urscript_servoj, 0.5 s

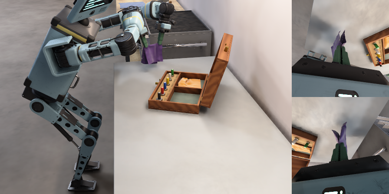R joints 133 12 -76 98 86 -100 59, 497 19 168, 29 7 -95, -44 90 -7, 2. L joints 135 11 -84 55 113 -105 -105, 584 61 168, -23 -19 -95, 44 -89 7, 2. Torso joints 331. Base. Camera 520 -1849 794, -2 88 -47, 100 0 -4
servoj([2.3163, 0.2015, -1.3194, 1.7027, 1.4923, -1.7404, 1.0263]) # right
rq_move(250) # right
servoj([2.3504, 0.1993, -1.4590, 0.9566, 1.9735, -1.8383, -1.8317]) # left
rq_move(249) # left
set_torso([0.331])
set_base([0.000, 0.000, 0.0000])

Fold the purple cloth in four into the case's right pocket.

servoj([2.3386, 0.2367, -1.3168, 1.6467, 1.4673, -1.7364, 0.6568]) # right
rq_move(255) # right
servoj([2.3502, 0.2897, -1.4115, 1.0533, 1.9578, -1.6992, -1.6004]) # left
rq_move(255) # left
set_base([0.000, 0.000, -0.0001])
